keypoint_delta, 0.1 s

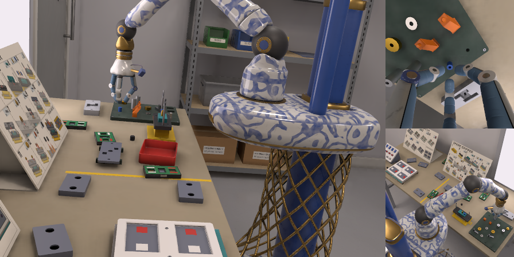R -224 377 1542, 0 100 0, -90 0 -44, 21, tips 0 -18 147, 16 9 147, -16 9 147. Base. Camera 426, 3 29 96, 99 -12 0

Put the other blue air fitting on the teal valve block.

R500507500504501502496500498t500500500i500500500m500500500
